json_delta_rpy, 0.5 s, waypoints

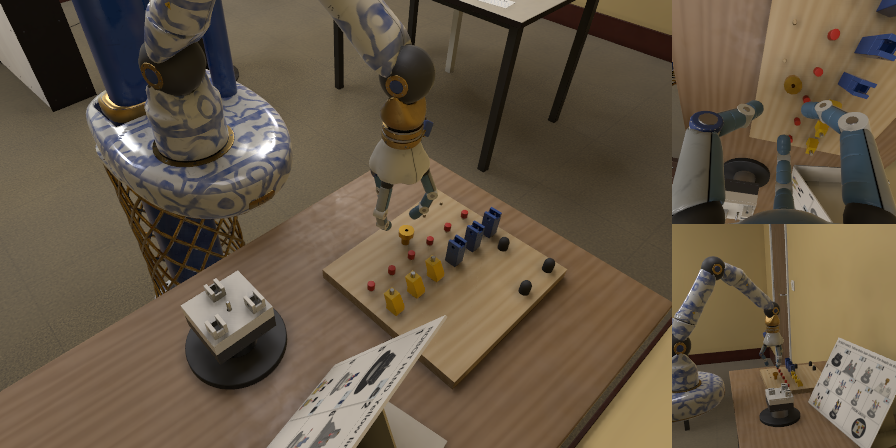R 470 150 116, 0 0 -100, 97 -23 0, 48, tips 0 -35 147, 27 16 147, -26 15 147. Base. Camera 873 -322 704, -54 45 -71, 66 75 -2

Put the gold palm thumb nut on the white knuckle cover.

{"arm": {"position": {"x": 3.6, "y": 30.3, "z": -39.0}, "rotation": {"roll": -0.1, "pitch": 0.1, "yaw": 9.9}, "grip": 0.18, "thumb": {"thumb_x": 0.0, "thumb_y": 9.8, "thumb_z": -1.8}, "index": {"index_x": -7.2, "index_y": -4.2, "index_z": -2.3}, "middle": {"middle_x": 6.8, "middle_y": -3.8, "middle_z": -2.3}}, "base": {"forward": 0.2, "left": -0.4, "turn_left": 0.0}}
